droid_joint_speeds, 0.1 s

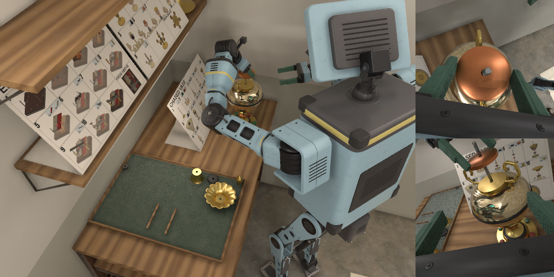R joints 33 36 -24 123 67 -50 -1, 462 -95 324, 53 81 -25, 79 -58 -20, 110. L joints 82 18 -53 73 87 -85 -36, 559 32 343, 7 -60 -80, -99 -11 0, 72. Torso joints 517. Base. Camera -439 818 1274, 58 -34 -74, -51 -86 -1

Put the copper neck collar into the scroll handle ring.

[0.00, 0.00, 0.00, 0.00, 0.00, 0.00, 0.00, 0.00, -0.12, 0.02, -0.02, 0.05, -0.05, 0.08, -0.03, 0.43, 0.000, 0.000, 0.000, 0.00]
